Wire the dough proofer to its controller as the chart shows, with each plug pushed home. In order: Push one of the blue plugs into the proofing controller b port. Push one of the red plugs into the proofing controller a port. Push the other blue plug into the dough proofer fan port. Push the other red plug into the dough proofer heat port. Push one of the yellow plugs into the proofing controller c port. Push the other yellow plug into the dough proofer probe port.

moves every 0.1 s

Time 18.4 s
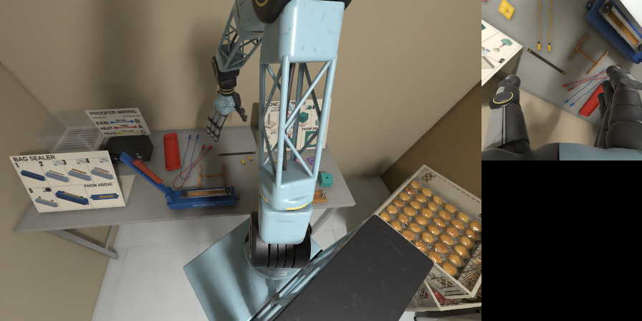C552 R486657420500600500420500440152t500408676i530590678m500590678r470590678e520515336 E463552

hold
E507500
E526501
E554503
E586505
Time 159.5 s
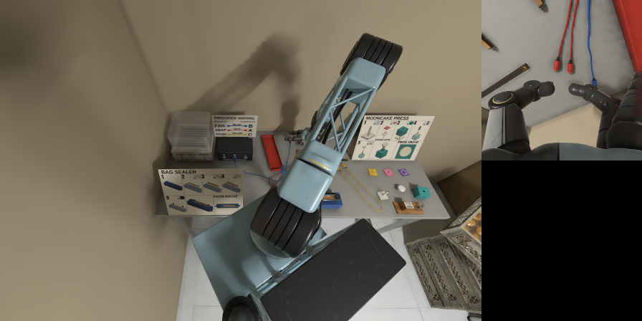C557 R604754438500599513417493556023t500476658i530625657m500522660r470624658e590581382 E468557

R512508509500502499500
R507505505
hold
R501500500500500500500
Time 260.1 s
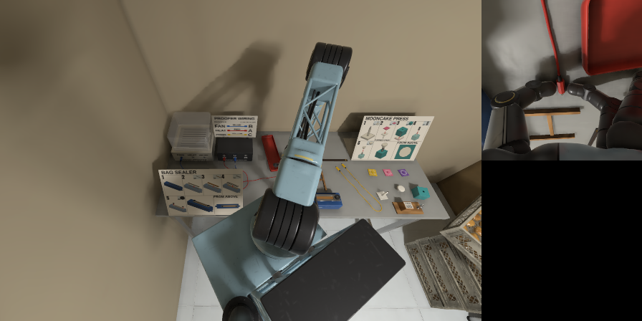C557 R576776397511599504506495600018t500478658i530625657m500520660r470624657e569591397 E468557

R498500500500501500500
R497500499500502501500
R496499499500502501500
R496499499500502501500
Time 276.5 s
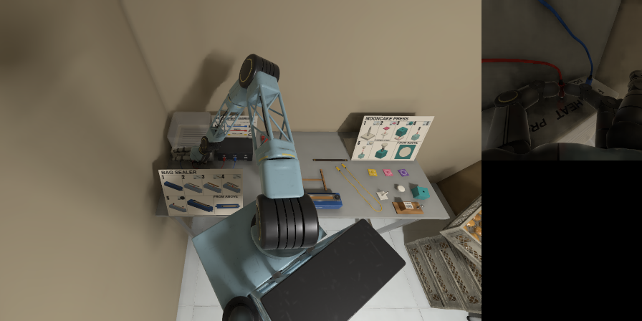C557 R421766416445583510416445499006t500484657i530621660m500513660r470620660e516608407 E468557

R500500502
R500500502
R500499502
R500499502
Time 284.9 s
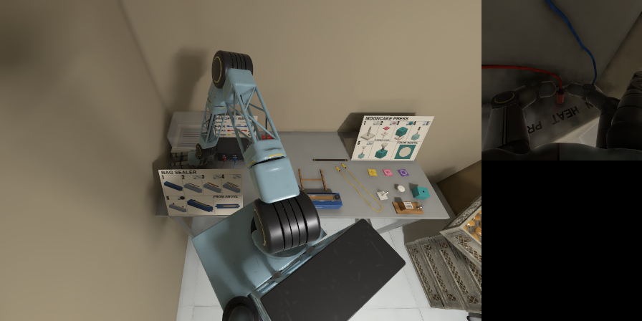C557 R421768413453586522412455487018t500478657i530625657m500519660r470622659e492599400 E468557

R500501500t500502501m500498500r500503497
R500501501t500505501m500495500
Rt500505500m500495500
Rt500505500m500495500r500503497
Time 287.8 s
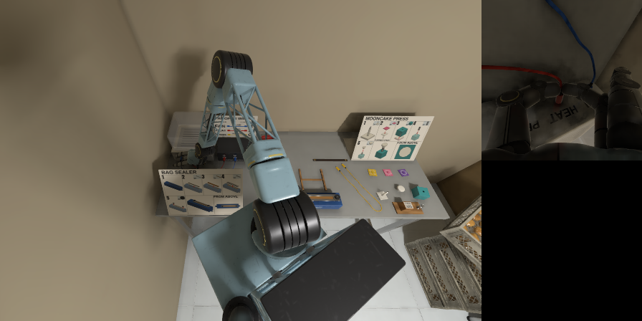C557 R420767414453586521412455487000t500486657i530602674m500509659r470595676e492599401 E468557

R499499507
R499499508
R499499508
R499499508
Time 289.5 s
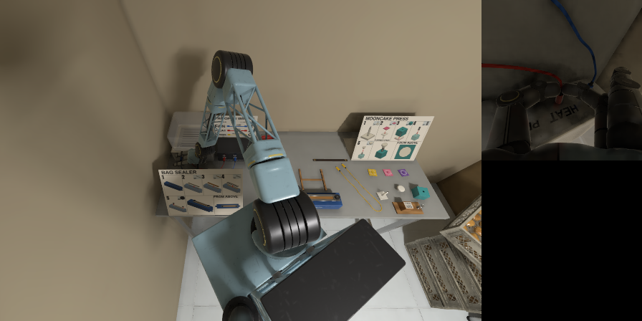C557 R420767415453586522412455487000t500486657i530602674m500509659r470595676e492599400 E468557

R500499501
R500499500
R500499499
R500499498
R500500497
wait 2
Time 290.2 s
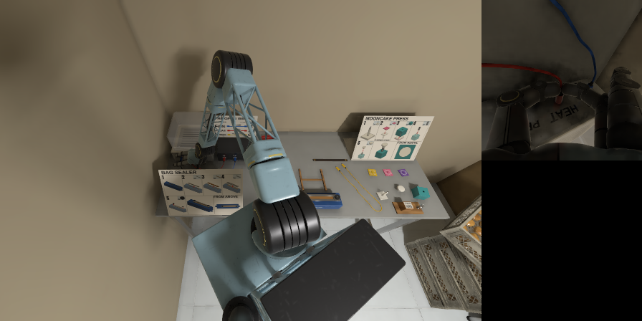C557 R420767414453586522412455487000t500486657i530602674m500509660r470595676e492599400 E468557

hold
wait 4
R500500498t500511494i500507495m500482489r500502499
R500500499t500503497i500508495m500493494r500514493
Rt500495500i500516489m500506499r500521488
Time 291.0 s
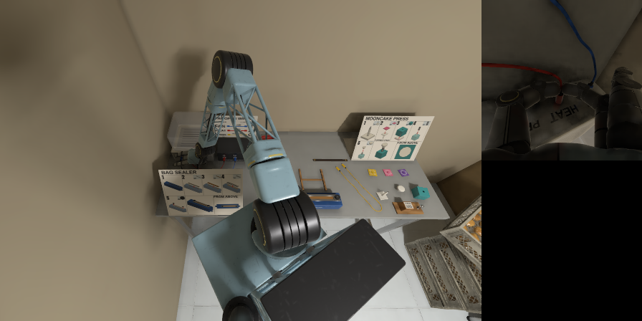C557 R420767415453586522412455487001t500485657i530605672m500510659r470604672e492599400 E468557

Rt500492501i500522483m500511501r500516490
Rt500491502i500516488m500511501r500515489
R501498499t500494501m500507501r500511491
R503494497t500498500i500504496m500502500r500508493
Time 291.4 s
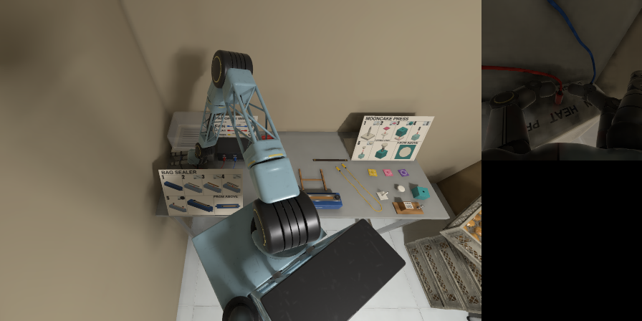C557 R421767414453586522412455487020t500477658i530623659m500520660r470622659e492599400 E468557

R506488495
R510482493500500499500r500504496
R513480492
R510486494499500499500
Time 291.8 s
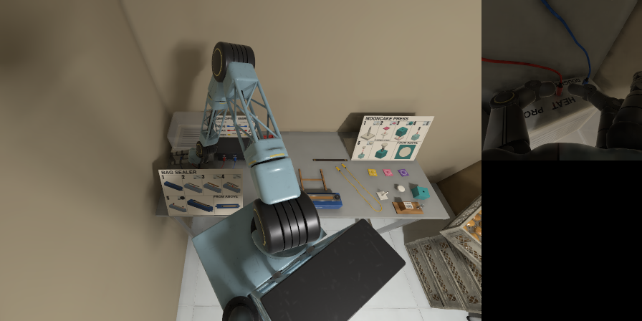C557 R425760411454586522411456487020t500477658i530625657m500520660r470621660e493592399 E468557

hold
hold
hold
R500499500
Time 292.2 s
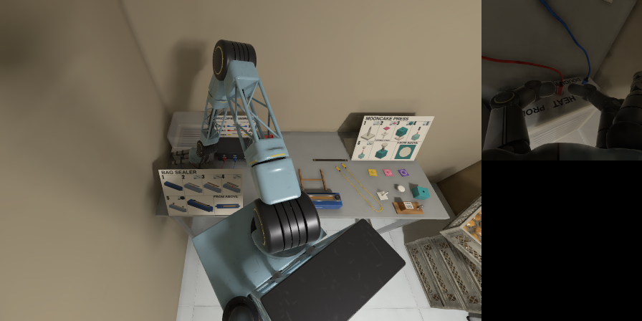C557 R425760411454586521411456487020t500477658i530625657m500520660r470621660e494590399 E468557

hold
hold
R500499500
hold
hold
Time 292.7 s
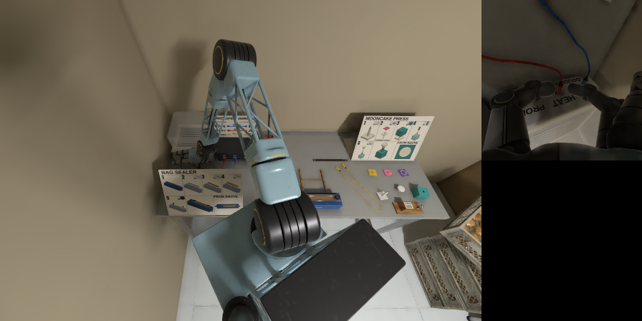C557 R425759411454586521411456487020t500477658i530625657m500520660r470622660e494590398 E468557

hold
R514491497499501496500
R528482493498502493500
R538476491497503491500
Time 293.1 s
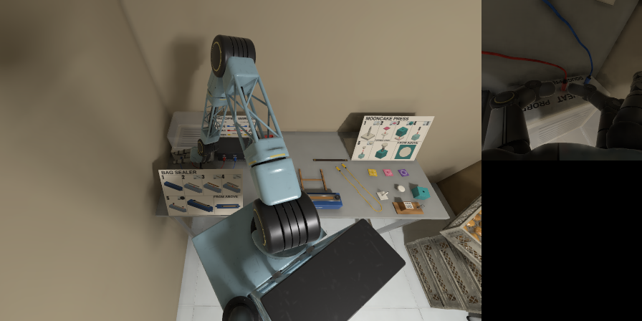C557 R430756410458588521409460489020t500478658i530625657m500520660r470622660e493584396 E468557

R543479491496503490500
R545481494496502490500
R547484495496502490500
R547486496497501491500
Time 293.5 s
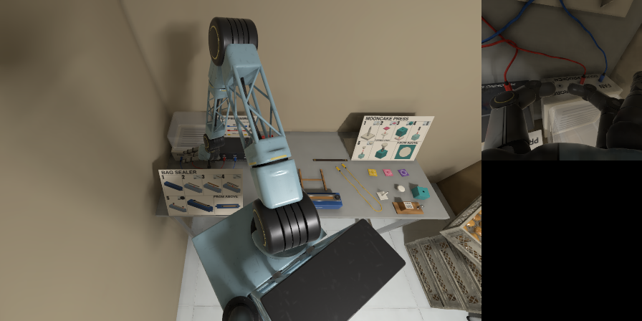C557 R448749407470594518405471494020t500478658i530625657m500520660r470622660e494571390 E468557

R545488497498501493500
R544490499498500495500
R545491499498500496500
R545492501499499496500
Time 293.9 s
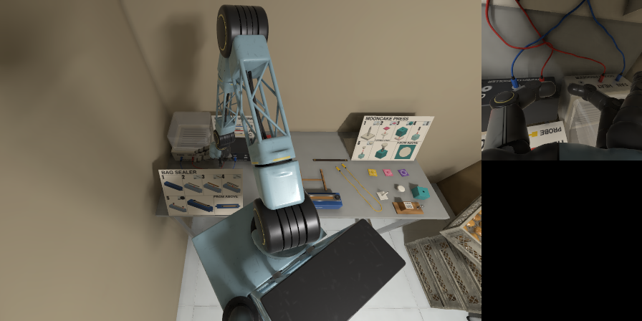C557 R466744407477596516403478495020t500478658i530625657m500520660r470622660e501564389 E468557

R544494501499499497500
R544494503499499497500
R547493504499499497500
R548492503499499497500
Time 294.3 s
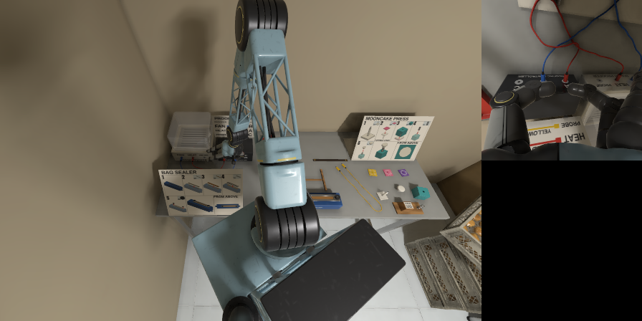C557 R484742407481597514402482493020t500478658i530625657m500520660r470622660e513560388 E468557

R547493502499499497500
R546494501499499497500
R547496500499499497500
R547497500499499497500
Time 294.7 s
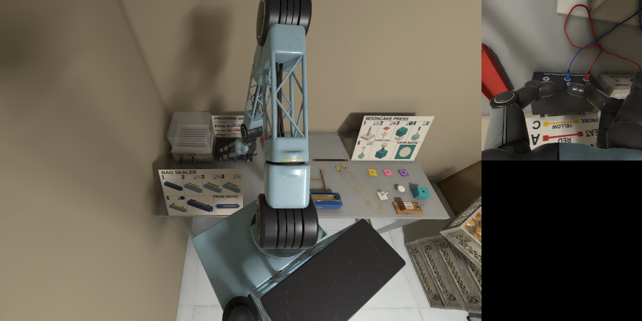C557 R503739408484598513401485492020t500478658i530625657m500520660r470622660e527557387 E468557

R547498500499499497500
R546498500499499497500
R546498501499499497500
R545498501499498498500
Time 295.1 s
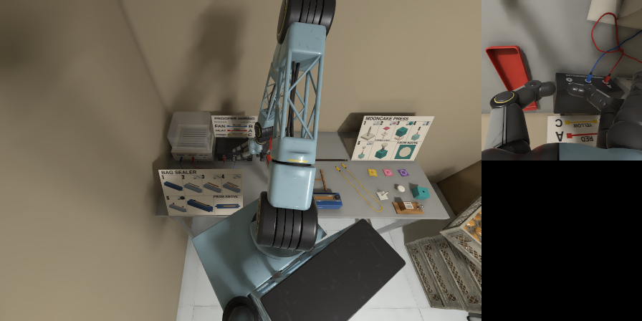C557 R522738408488599512401489490020t500478658i530625657m500520660r470622660e540556386 E468557

R545499502499497498500
R546500502500497499500
R546500503500497499500
R546500503500496499500
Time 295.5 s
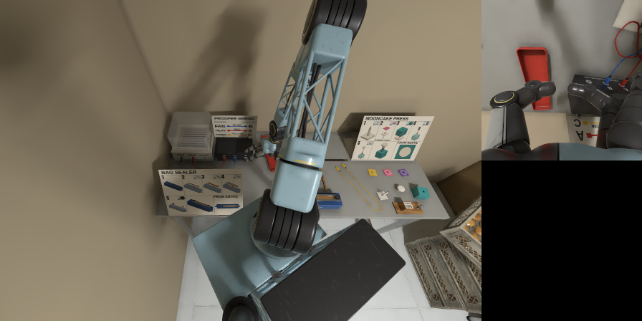C557 R540738409489599511401491486020t500478658i530625657m500520660r470622660e557556383 E468557

R547501503499496499500
R547501503499496499500
R548500504500497499500
R547500503500497499500e543505481
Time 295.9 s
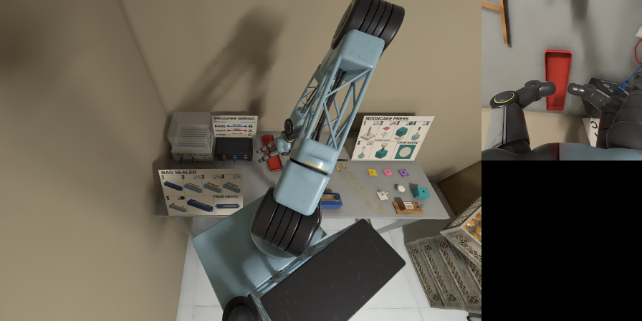C557 R559738411490599509402492480020t500478658i530625657m500520660r470622660e575558376 E468557

R547501502500497499500e542507480
R546502501500496500500e540508480
R546502501500496500500
R545502502500497499500
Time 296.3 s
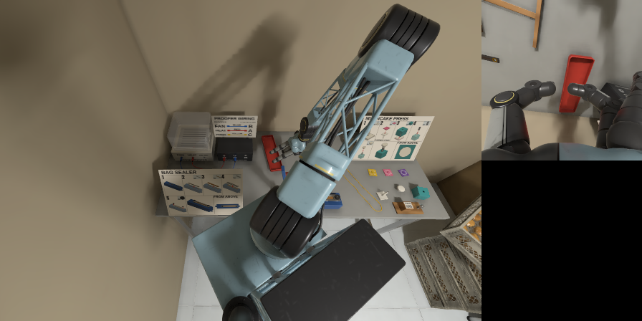C557 R577739412490599508403492475020t500478658i530625657m500520660r470622660e592561368 E468557

R546502503500497499500
R546501504500496499500
R547501502500496499500
R547502502500497499500
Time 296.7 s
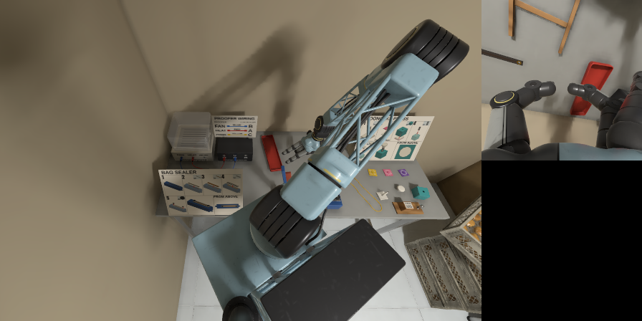C557 R596740413491599507405493470020t500478658i530625657m500520660r470622660e606566360 E468557

R546503502500497499500
R546503502500497499500
R545503501500496499500
R544504501500496499500
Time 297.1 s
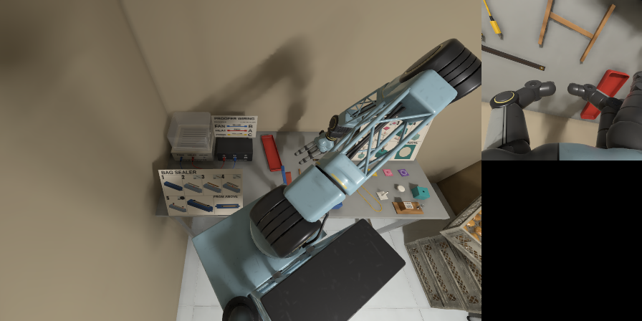C557 R615741414491599506406494466020t500478658i530625657m500520660r470622660e617572351 E468557

R544505500500496499500
R545506500500497499500
R545507500500497499500
R543510501500496500500
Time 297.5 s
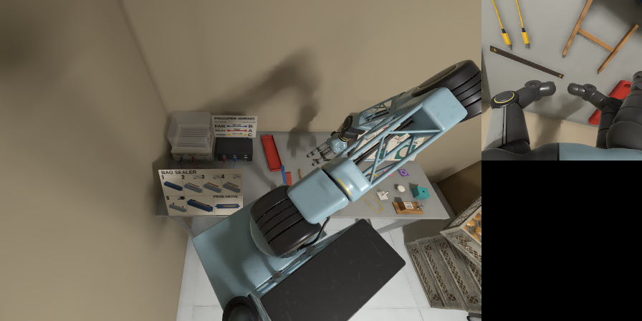C557 R632743414492600506408495461020t500478658i530625657m500520660r470622660e627580344 E468557

R542513500501496500500
R543516500501496500500
R545517500500497499500
R544518501500497499500e516535489
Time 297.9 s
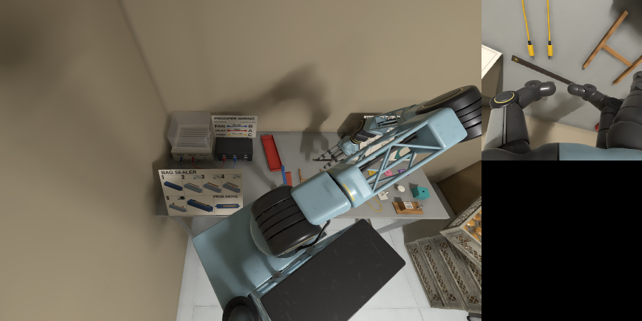C557 R650749414491599505411494456020t500478658i530625657m500520660r470622660e635592339 E468557

R541519501501496499500
R537517499501497499500
R531513500501498499500
R521510500500498499500
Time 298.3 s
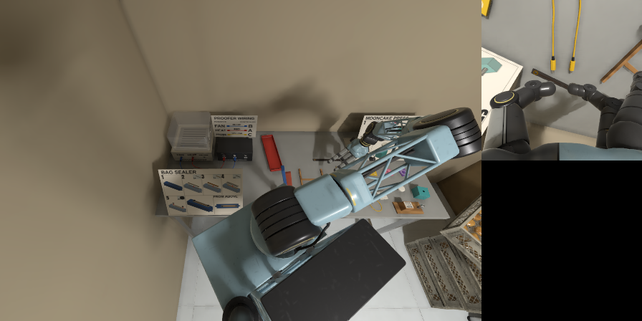C557 R665755414491599505413494452020t500478658i530625657m500520660r470622660e639605335 E468557

R514508500
R508503499
hold
hold
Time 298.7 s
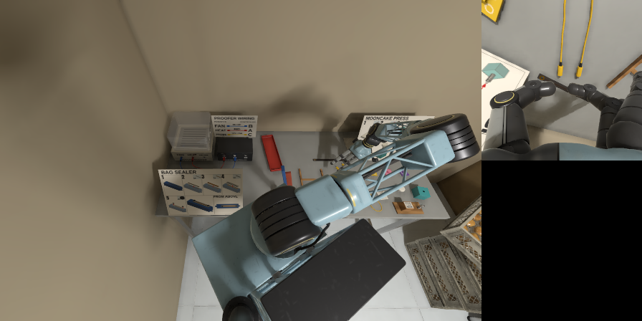C557 R669757414491599505413495451020t500478658i530625657m500520660r470622660e640608335 E468557

hold
R500500500
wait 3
Rr500503497
R500502500t500501500m500499500r500505496
R500504500
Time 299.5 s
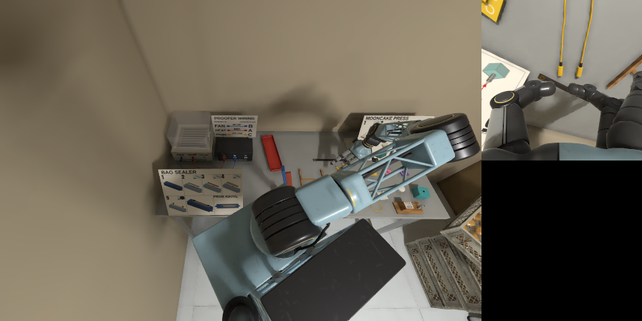C557 R669757414492600505413495451019t500478658i530625657m500520660r470622659e640608335 E468557

R500506499r500503497
R500506499
R500506499
R500506500500501500500
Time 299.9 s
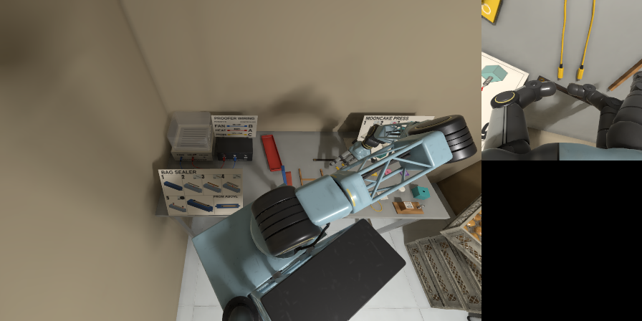C557 R669760414492600505413495451018t500478658i530625657m500520660r470625657e640610335 E468557

R500506500
R500506500
R500506500
R500505500501500500500
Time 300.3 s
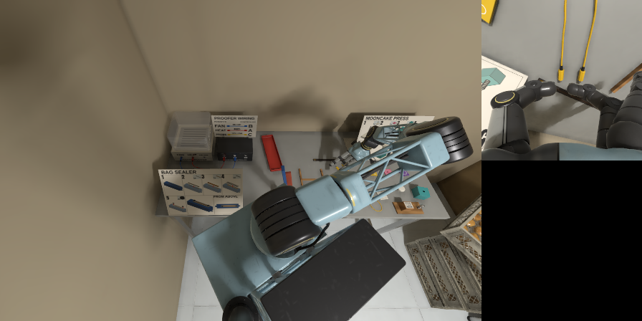C557 R669762414491600505413495452018t500478658i530625657m500519660r470625657e641612336 E468557

R500505500
R501505500
R501506500500501500500
R500506500
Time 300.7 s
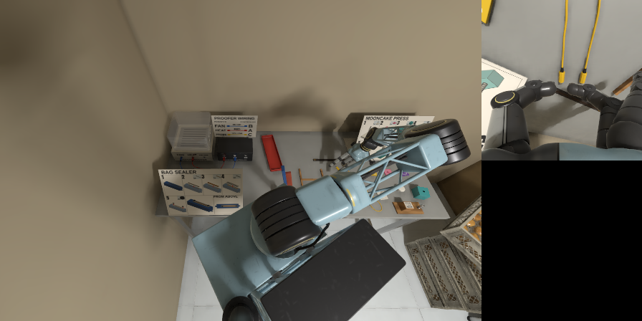C557 R670765414491599506412495452018t500478658i530625657m500519660r470625657e641614336 E468557

R499507499
R499507499
R500506500
R500506500
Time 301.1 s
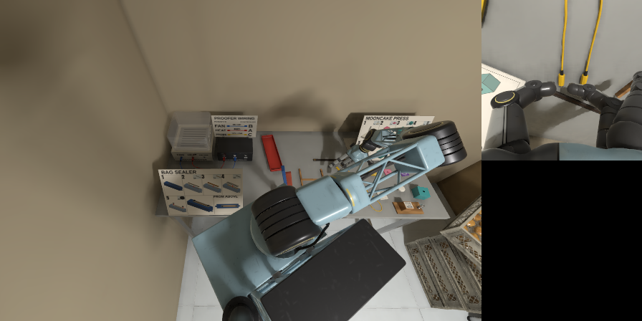C557 R670767414491599506412495452018t500478658i530625657m500519660r470625657e641616336 E468557

R500506500500501500500
R499506500
R499505501
R499506500
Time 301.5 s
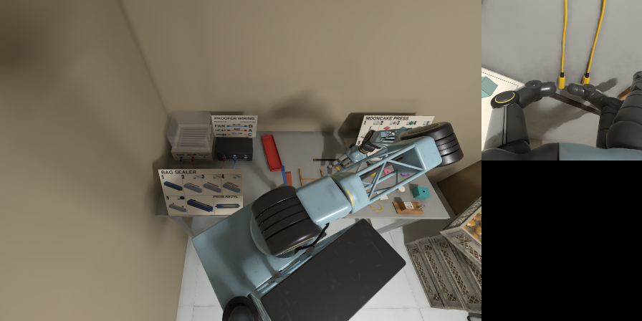C557 R670770414491599506412495453018t500478658i530625657m500519660r470625657e641618337 E468557

R500506500
R500506500
R500505500
R499505500
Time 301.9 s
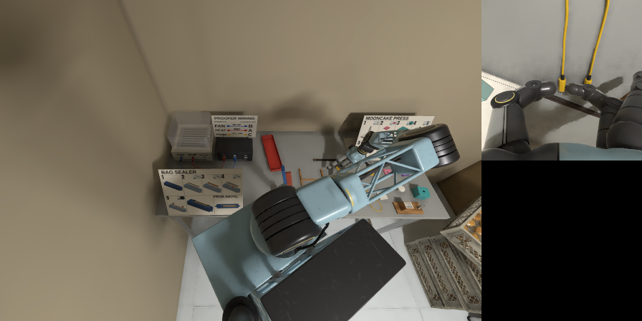C557 R670772414491599506412495453018t500478658i530625657m500519660r470625657e641620337 E468557

R500505500
R500504500
hold
hold
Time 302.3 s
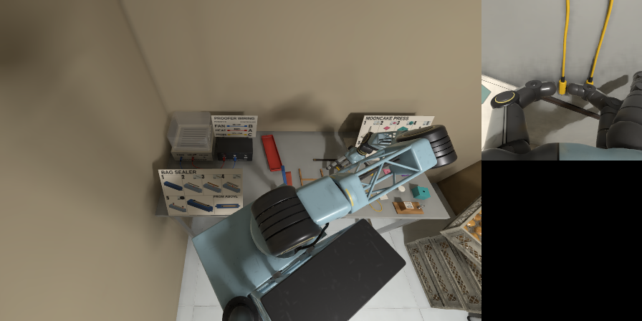C557 R670774414491599506412495453018t500478658i530625657m500519660r470625657e641622338 E468557

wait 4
R499500499
hold
hold
hold
Rt500503500m500497500
Rt500501499i500499501m500498499r500499501
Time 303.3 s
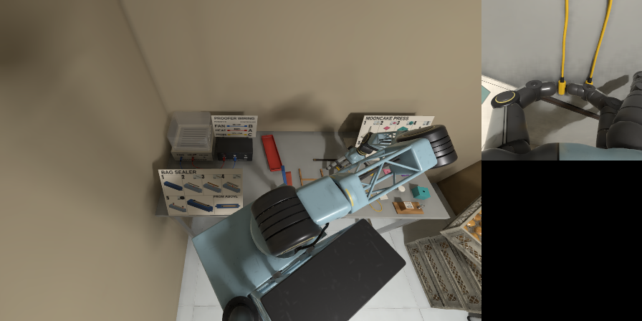C557 R669774414491599506412495453015t500480658i530625657m500518660r470625657e641622338 E468557

Rt500505498i500495504m500492496r500495504
R500500500t500502500i500501500m500498500r500500501
Rt500502499i500500501m500497499r500500501
Rt500505498i500495504m500492497r500495504
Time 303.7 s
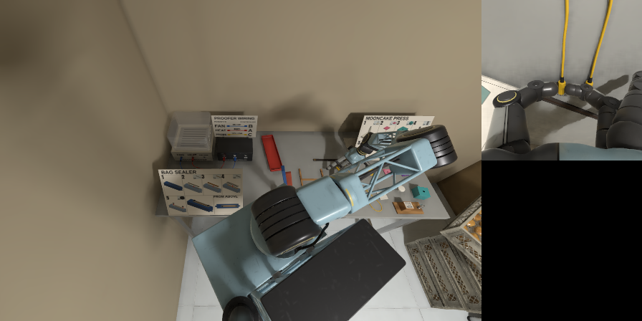C557 R669774414491599506412495453008t500482657i530624657m500514658r470624658e641622338 E468557

Rt500499501i500500499m500501502r500501499
R500500500t500499501i500503497r500503497
R501500500i500507494m500504502r500508493
R502500501t500500501m500502501r500505496
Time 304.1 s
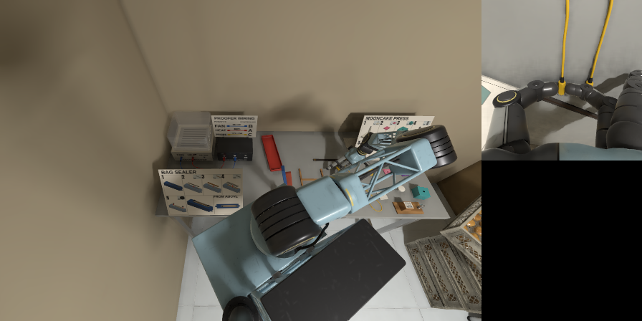C557 R670774414491599506412495453011t500482657i530622660m500516660r470623659e641622338 E468557

R503500501i500505496m500501500r500503497
R503500501i500502498
R504500502
R504500502
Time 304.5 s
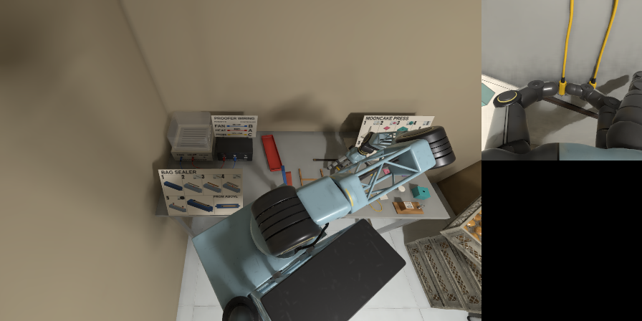C557 R671774415491599506412495453011t500482658i530625657m500516660r470625657e641623338 E468557

R503500502
R503499502
R502499502
hold
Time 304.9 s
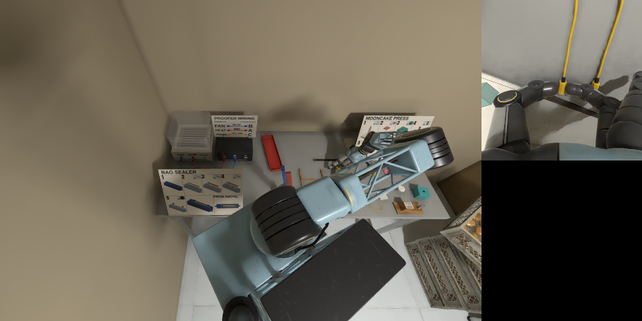C557 R672774415491599506412495453011t500482658i530625657m500516660r470625657e640624338 E468557

R501500501
hold
hold
hold
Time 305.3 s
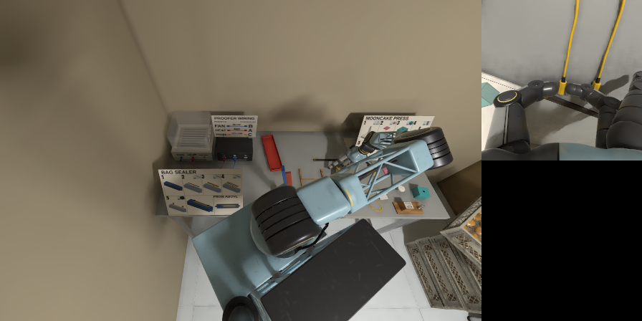C557 R673774416491599506412495453011t500482658i530625657m500516660r470625657e640624338 E468557

Rt500497500m500503500
Rt500496500
Rm500503500
hold
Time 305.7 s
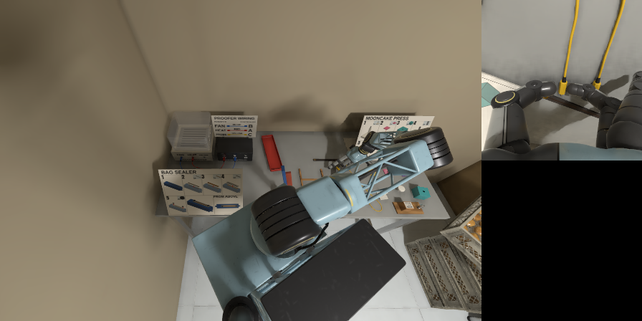C557 R673774416491599506412495453018t500478658i530625657m500519660r470625657e640624338 E468557

hold
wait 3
R499500499501501500500
R499500498501503500500
R499501498500504500500
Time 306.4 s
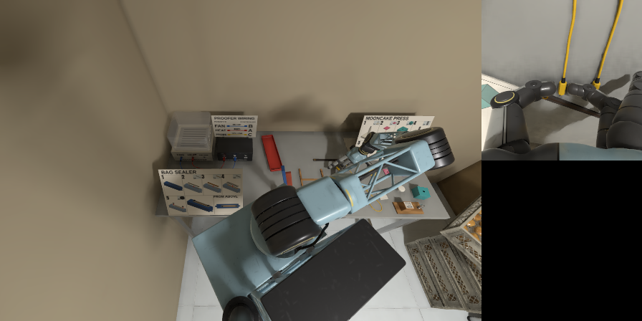C557 R673774415491599507411495455018t500478658i530625657m500520660r470625657e641624338 E468557

R499501498500505500500
R499502499500505500500
R499501498501505499500
R499501498500504499500
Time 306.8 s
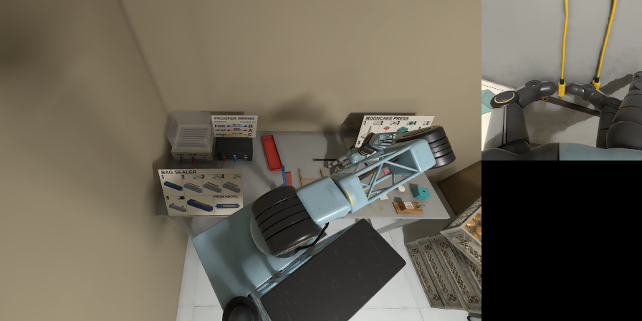C557 R672775415492599508408496462018t500478658i530625657m500520660r470625657e640623338 E468557

R499501498500502500500
hold
R500501499
R500501500
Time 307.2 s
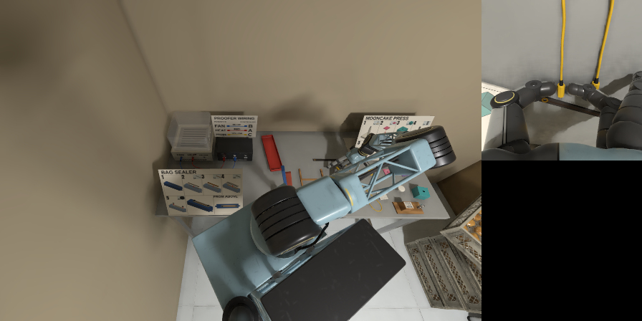C557 R672775414492599508407496462018t500478658i530625657m500520660r470625657e640623338 E468557

R499502500
R499502500
R500500500
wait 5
R499500500t500503500m500498500
Rt500506500m500495500
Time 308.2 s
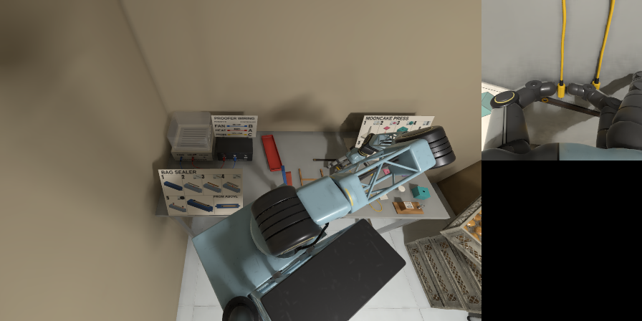C557 R672775414492599508407496462017t500479658i530625657m500519660r470625657e641623338 E468557

Rm500495500
Rt500504500m500495500
Rt500499500m500499499
Rt500500499i500497503m500496498r500497503
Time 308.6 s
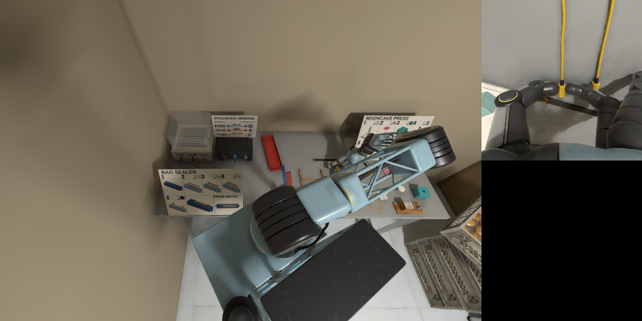C557 R672775414492599508407496462009t500483658i530625657m500516661r470625657e641623338 E468557

Ri500493506m500496497r500493506
Rt500502499i500493506m500495498r500493506
R500501500i500492506r500492506
Ri500492506m500497499r500492506
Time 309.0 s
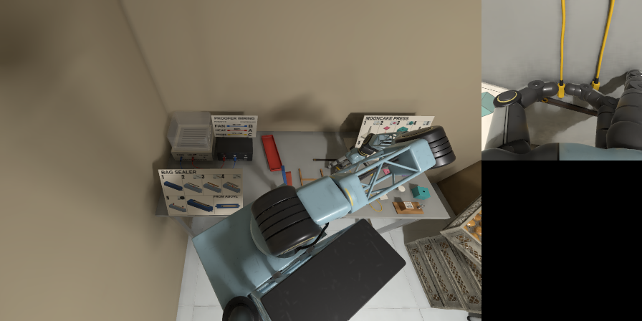C557 R672775414492599508407496462008t500482657i530617663m500514660r470617663e641623338 E468557

Ri500492506m500497499r500492506
Rt500503499i500492506r500492505
Ri500493505
Ri500495503m500496498r500496502
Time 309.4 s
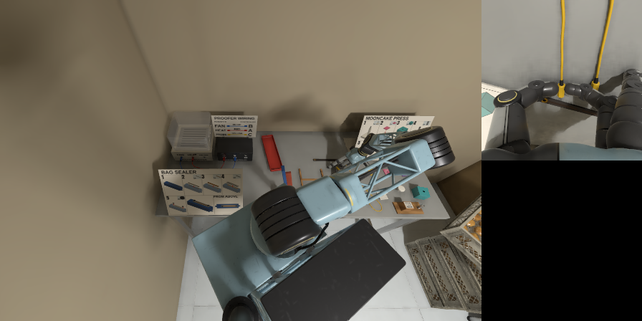C557 R672775414492599507407495462008t500483657i530615665m500514660r470607670e641623338 E468557

Rr500495503
Ri500494504
Ri500492505
hold
hold
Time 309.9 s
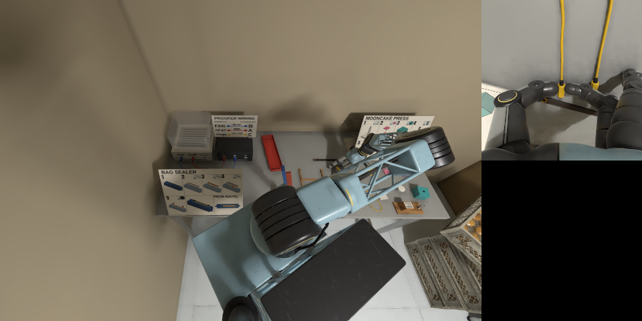C557 R672775414491599507408494462008t500483657i530613666m500514660r470606671e641624338 E468557

R501497500i500492505
R501493500
R501491500i500492505
R500491500i500494503
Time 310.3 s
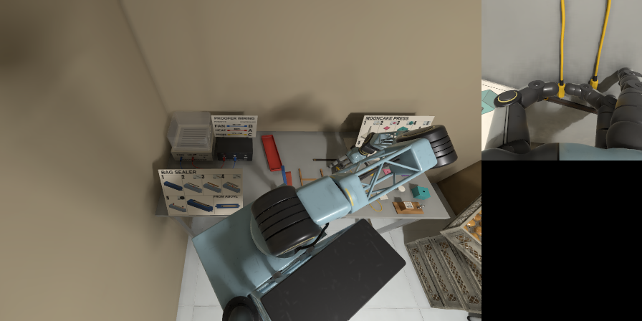C557 R672773414492599507407495462008t500483658i530606670m500514660r470603672e641621338 E468557

R500490500
R500490500
R499490500
R499491500
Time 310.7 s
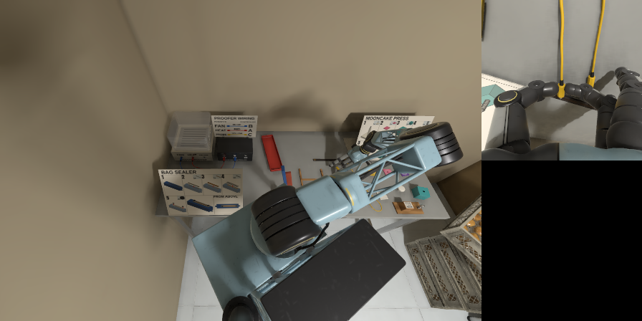C557 R672770414492599508407496463008t500483658i530602672m500514660r470603672e641618337 E468557

hold
R500497500
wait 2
Rt500504498i500499501m500494497r500499500
Rt500505497i500497502m500492496r500496502
